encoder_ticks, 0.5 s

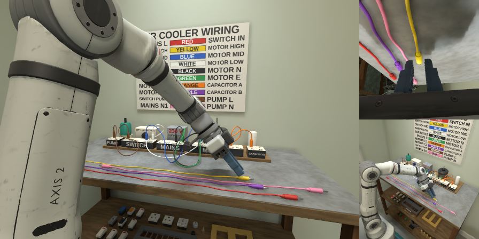R joints 17 7 110 -46 60 -82, 472 -267 31, -2 -64 -77, 100 -3 0, 17. Torso joints 200. Camera -55 -208 248, 97 22 -14, 22 -97 0
2236,2133,3304,1527,2729,1117,17,200

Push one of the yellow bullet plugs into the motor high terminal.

2248,2146,3316,1513,2703,1130,17,200
